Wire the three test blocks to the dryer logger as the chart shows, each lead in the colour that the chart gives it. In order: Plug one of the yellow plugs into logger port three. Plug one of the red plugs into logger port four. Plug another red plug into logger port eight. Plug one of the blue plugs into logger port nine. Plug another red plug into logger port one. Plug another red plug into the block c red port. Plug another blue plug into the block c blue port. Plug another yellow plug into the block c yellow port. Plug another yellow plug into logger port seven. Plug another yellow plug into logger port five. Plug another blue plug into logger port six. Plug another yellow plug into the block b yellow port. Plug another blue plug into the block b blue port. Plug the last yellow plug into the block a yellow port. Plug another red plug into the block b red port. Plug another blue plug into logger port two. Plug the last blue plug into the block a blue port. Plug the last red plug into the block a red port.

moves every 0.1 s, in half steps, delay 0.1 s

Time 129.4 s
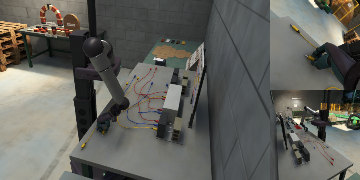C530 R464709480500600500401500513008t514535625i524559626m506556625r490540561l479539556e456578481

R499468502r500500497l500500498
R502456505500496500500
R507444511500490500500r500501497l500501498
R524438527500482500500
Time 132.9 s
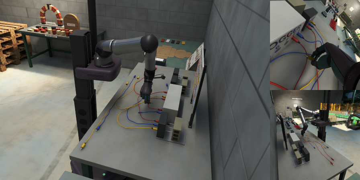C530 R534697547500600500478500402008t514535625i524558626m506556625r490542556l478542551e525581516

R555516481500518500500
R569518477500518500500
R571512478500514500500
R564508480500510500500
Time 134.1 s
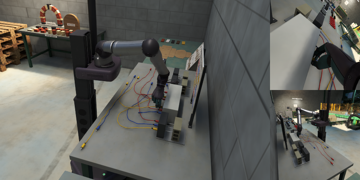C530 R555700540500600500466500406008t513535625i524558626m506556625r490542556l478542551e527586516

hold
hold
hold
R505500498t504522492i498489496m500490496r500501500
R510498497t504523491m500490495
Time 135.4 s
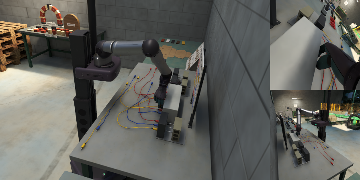C530 R558700540498600500465500406007t512536625i524559626m507557626r490543556l478542551e528587518

hold
R503498499i497488496
R489500501t505515494i498492497m499494496r500499502l500499501
R487502500t504502498i499501499m499503499r500499503l501498505
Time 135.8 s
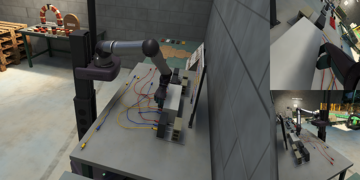C530 R558700540499600500466500406008t513535625i524559626m507556625r490543556l478542551e528587517

R487500502t503493500i500507500m500509500r500498508l501497506
R482488502t502492500i500507500m500510501r500499505l501498506
R472474507t501492501i500507500l500499504
R454458524500498500500t500496500i500502500m500503500r500500502
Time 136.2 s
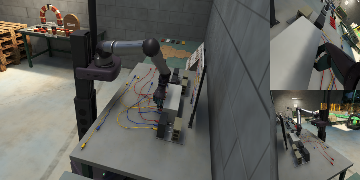C530 R556699541500600500466500406024t515528624i524566626m507566626r490541563l479539558e527585517

R434448545500494500500t500499500l500500502e488460504
R416450577500480500500r500500502e499462521
R407460603500464500500e518474546
R406476626500446500500r500499501e538490574
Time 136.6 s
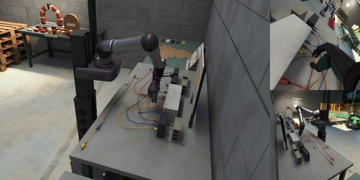C530 R543691552500600500475500403025t515527624i524566626m507567625r490541565l478539560e527578520

R408488638499436502500r500499501e551504596
R411496643499426502500e558518620
R412500643500420500500e557526642
R412500643500416500500e550530655
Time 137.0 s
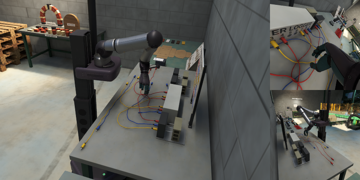C530 R528689576500600499517499401025t515527624i524566626m507567625r490540566l478539560e536580539

R411500643502412501500e536534667
R411500643502412501500e520534676
R411502643502412501500e507532676
R411502643500416500500e489534678
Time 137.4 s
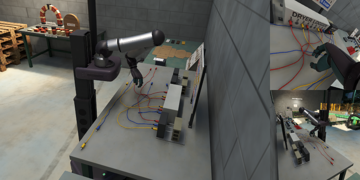C530 R514690601500600500564500423025t515527624i524566626m507567625r490540566l478539560e541586569

R411502641500420500500e473530670
R414510638500428500500e463532656
R420520629502438501500
R434540604502454501500
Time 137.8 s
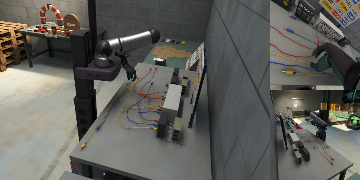C530 R499691625500600499591499458025t515527624i524566626m507567625r490540566l478539560e535592597

R451556574502468501500
R471560541502480501500
R488550517
R497530503
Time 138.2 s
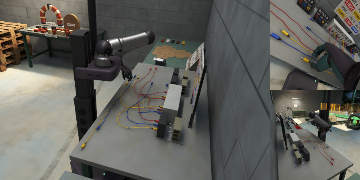C530 R493701635500600500596500472025t515527624i524566626m507567625r490540566l478539560e530599609

R499514497500500500500
hold
hold
hold
hold
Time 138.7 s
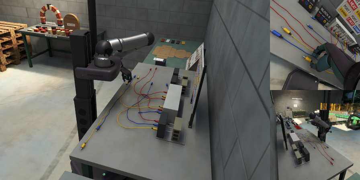C530 R493703635500600500596500472025t515527624i524566626m507567625r490540566l478539560e530600609

hold
R498514499
R496528501
R496536501
R496534499
R499524497
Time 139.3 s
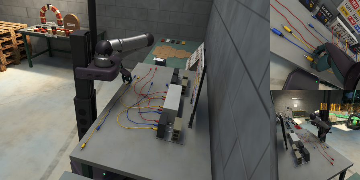C530 R493707635500600500596500472025t515527624i524566626m507567625r490540566l478539560e529604611

R499518497e503520499
Re503514497
hold
hold
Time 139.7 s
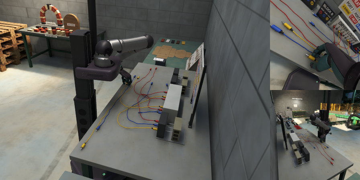C530 R493710635500600500596500472025t515527624i524566626m507567625r490540566l478539560e529606611

Rt500505500i500494500m500495500
hold
Ri500494500m500495500
Rt500505500i500493499m500495500
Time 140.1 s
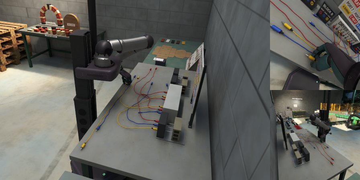C530 R493710635500600500596500472017t515531624i524562626m507562625r490540566l478539560e529606611

Rt500504500i500493499m500495500
R496502499502502501500t500504500i500493500m500495500
Rt500499500i499500500m500495500
Rm500495500
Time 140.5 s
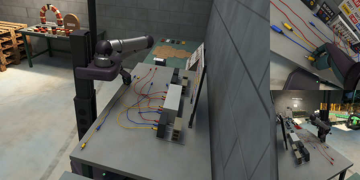C530 R493710635500600500596500471011t515532625i524558626m507557626r490540566l478539560e529606611

Rt501506498i499495498m500498499
Rt501513497i499491498m499497498r500500498l501501498
Rt502520494i498489497m499495497r500500497
Rt502521493m499494496l501500497
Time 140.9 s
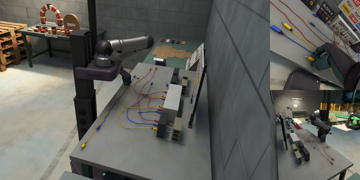C530 R493710635500600501596500471009t514533625i524557626m506556625r490540564l479540558e529607611

Ri498489496m500493496r500500497l501500497
R499496497r500500497
R497488497t503519494l500500498
R499476497r500500497l500500498
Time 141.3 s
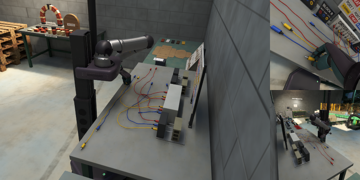C530 R493709635500600501596500471008t514534624i525557626m507556625r490540561l479540556e529606611

R499464497
R503450492500504500500m499492497r500501497l500501498
R507442486500512500500
R521440465500522500500
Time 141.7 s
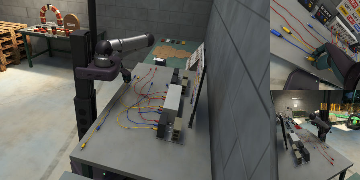C530 R493702634500600501595500469008t514534625i525557626m507556625r491541558l479540553e531601608

R535444442500534500500r499501499l500501498
R553458415498550499500
R566474394498564499500e544478384
R573490381500576500500t503520493r500501499l500501499e542486366
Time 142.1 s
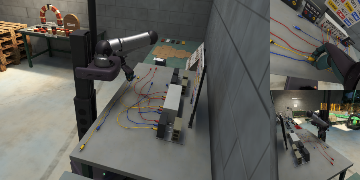C530 R502694622500600500583500445008t514534625i525556626m507556625r490542557l478541551e537594594

R575498376500582500500e536490352
R574504377500584500500e524490350
R573506379498586499500e515488346
R575506380498586499500e502484348
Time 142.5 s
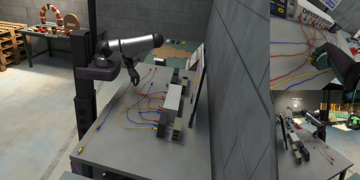C530 R513694604500600501553501415008t514534625i525557626m507556626r490542556l478542551e542592575

R577506376498586499500e489482348
R578506372500582500500e476480350
R577506374500574500500e467482357
R571504385501560498500
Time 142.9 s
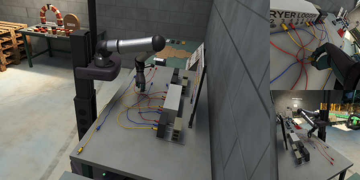C530 R528696580500600500500500400008t514534625i525557626m507556626r490542556l478542551e539589542

R560504400498546499500
R545504425498530499500
R531502447
R517500470
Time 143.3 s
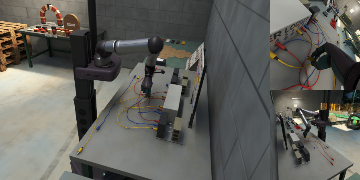C530 R537697567500600500479500402008t514534625i525557626m507556626r490542556l478542551e535587531

hold
hold
hold
hold
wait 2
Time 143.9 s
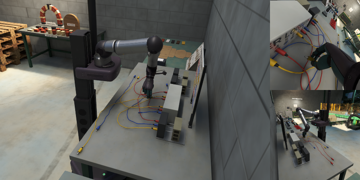C530 R539697564500600499478499402008t514534625i525557626m507556626r490542556l478542551e534586529

R518506491503512499500
R539512486503524499500
R560518479502532501500
R572518476502532501500e502530488
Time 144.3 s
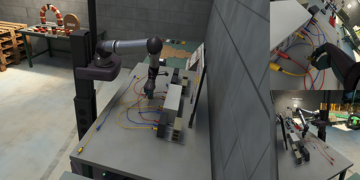C530 R544698562500600500468500405008t514534625i525557626m507556626r490542556l478542551e534588527

R569514477500524500500e503530491
R562508479501516498500e502522494
R548504485
R536500487
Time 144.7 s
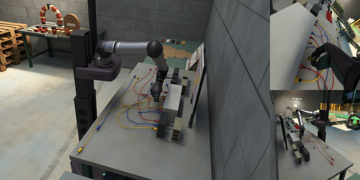C530 R555701559500600500457500410008t514534625i525556626m507556626r490542556l478542551e534592526

R527498490
R520498492500500500500
R512500496
hold
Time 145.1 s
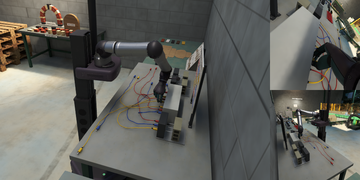C530 R560701558500600501457501410008t514534625i525556626m507556626r490542556l478542551e534592526

hold
hold
R505498498t503522492i497488495m499490495r500501500
R510498495i497487495
R516498495
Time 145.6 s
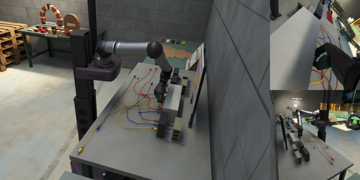C530 R560701558500600500457500410008t513534624i525556626m507556626r490543556l478542551e534593526

R518498496
R520496498
R522496497
R524496498
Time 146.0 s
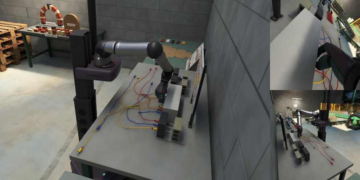C530 R562700557499600501457500410007t512534624i525556626m507556626r490543556l478542551e535593527

R527496496
hold
hold
hold
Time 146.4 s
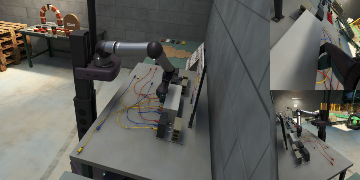C530 R564700557499600500457500410007t511535624i525557626m506557626r490543556l478542551e535593528

R504500501t504516495i497490497m499492496
R492502504t502505499i499497499m500497499
R490502503t500499500i500501500m500501500
R490500503t500497500i500503500m500503500
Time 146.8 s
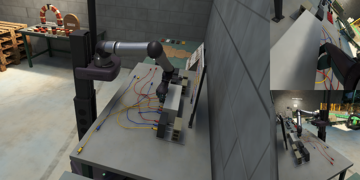C530 R563700557500600500457500410009t512534624i525558627m506557626r490543556l478542551e535593527

R484490503t499495500i500504500m500505500
R474478508t501491500i499511499m500510499r500498503l500498503
R461460522t502495500i499508499m500508500r500499503l500499503
R452448541500496500500t503498500i499504499m500504500r500498507l501498506
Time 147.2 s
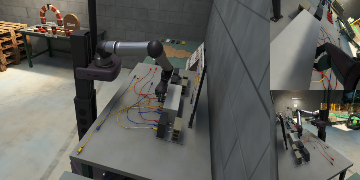C530 R560697559500600501457501410026t512527624i524567626m506566625r490542558l478541553e534590527

R454450571500482500500r500500504l501499504
R460460598500462500500r500500504
R472474619500442500500t501500500r500500502l500500502e528492579
R479486628500428500500r500500502
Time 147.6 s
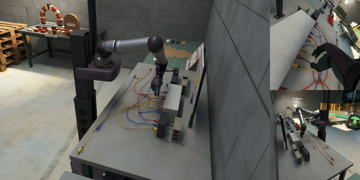C530 R553690574501600501474501403025t514527624i524567625m506567626r490541563l479540557e536585535

R485494628500420500500r500500502l500500502
R489498623500416500500r500500502
R491500618500414500500r500499501
R493500612500414500500r500499501
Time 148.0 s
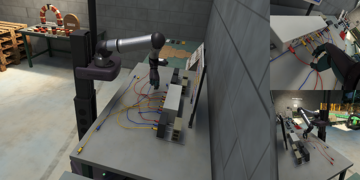C530 R551690595500600500522500403025t515527624i524567625m506567626r490541566l478540559e540585552

R492500609500414500500e506498570
R491498611502414501500e502500566
R492500616502416501500e501502566
R490502619503416499500e498502567
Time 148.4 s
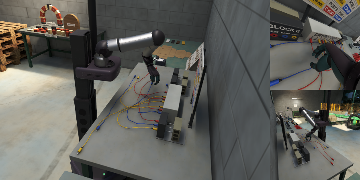C530 R551690615499600500567501426025t515527624i524567625m506567626r490540566l478540559e541585564

R490512619501420498500e498510567
R491522618501428498500
R494540597500442500500
R495554570503458499500
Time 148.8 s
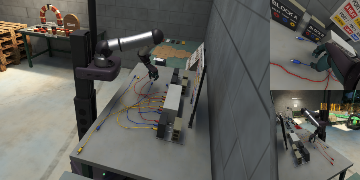C530 R549693635499600499592501461025t515527624i524567625m506567626r490540566l478540559e540587576

R497556539503476499500
R497548516
R499530504
R499514497
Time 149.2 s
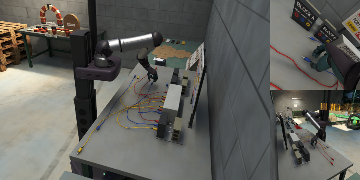C530 R549702640499600500596501472025t515527624i524567625m506567626r490540566l478540559e541593581

R499504497500500500500
hold
hold
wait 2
R499512497
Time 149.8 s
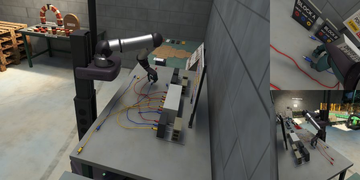C530 R549703640499600500596501472025t515527624i524567625m506567626r490540566l478540559e541594581

R499526497501498498500
R499534497
R498532499
R498524499
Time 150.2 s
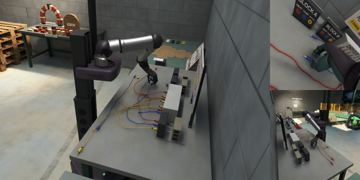C530 R549708640500600500596500472025t515527624i524567625m506567626r490540566l478540559e541597582

R499516497
R499508497
hold
hold
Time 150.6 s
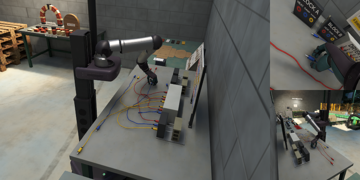C530 R549710640500600500596500473025t515527624i524567625m506567626r490540566l478540559e541598583

Rt500505500i500495500m500494500
hold
Ri500495500
Rt500506500i500494500m500494500
Rt500506500i500495500m500494500
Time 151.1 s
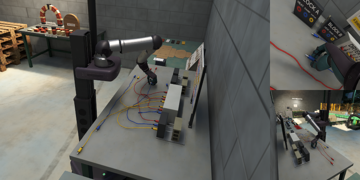C530 R549710640500600500596500473017t515530625i524562626m506561626r490540566l478540559e541598583

Rt500506500i500494500m500494500
Rm500494500
Ri499498499m500499499
Rt501512496i499496498m500497497r500500499
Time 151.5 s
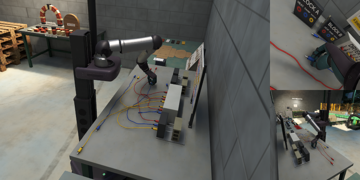C530 R549710640500600500596500473011t514531626i524558626m506555626r490540566l478540559e541598583

Rt502519494i498493497m499495496r500500497l501500498
R499502497t503522492i498491497m499492496
R499494497r500500497l501500497e501504496
R499486497r500500497
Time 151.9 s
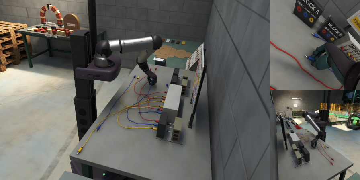C530 R549710640500600500596500473008t514534625i524558626m506555625r490540563l479540557e541598582

R499474497r500500497l500500498
R497464497500502500500r500500497l500500498
R496450492500506500500
R495442484500512500500r500501497l500501498
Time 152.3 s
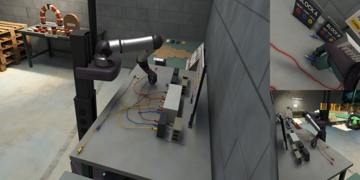C530 R549705640500600500596500472008t514534625i524558626m506555625r490540560l479540555e541595581

R494440458500524500500
R488444430500536500500
R483456397500550500500r499501498l500501498e502472439
R479474372500564500500e504484427
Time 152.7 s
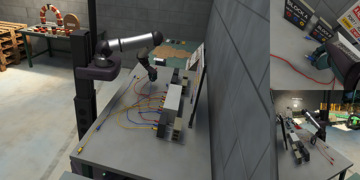C530 R549697634500600500592500461008t514534624i524558626m506555625r490541558l479541553e541589577

R475490358500576500500e505494419
R474500356500582500500r500501499e503502418
R474504356497586501500e500504413
R474506356497588501500e496508408
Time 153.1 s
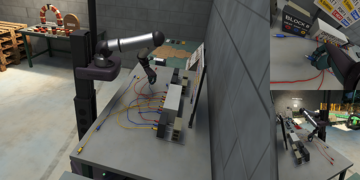C530 R545694609501600501564501423008t514534624i524558626m506555625r490542556l478542551e541587560

R474506354497588501500e490506395
R473508351499588502500
R474506349500582500500
R473506351500576500500
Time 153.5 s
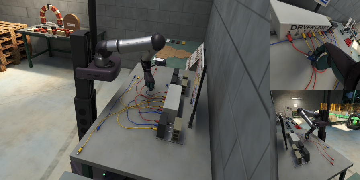C530 R541695587500600501524500403008t515534624i524558626m506555625r490542556l478542551e540588546

R475506364498562499500e458490390
R479506383497548501500e459492405
R484504412499528502500
R488502437499514502500
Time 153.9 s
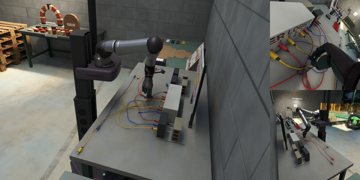C530 R537696561500600500482500402008t515534624i524558626m506555625r490542556l478542551e531586524

R492500463
hold
hold
hold
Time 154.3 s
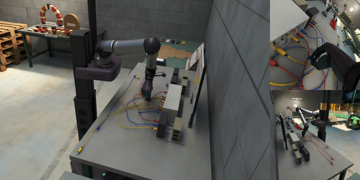C530 R536697555500600500478500402008t515534624i524558626m506555625r490542556l478542551e529585521

hold
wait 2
R516506495501506498500
R537514490501510498500
R559518482501514498500
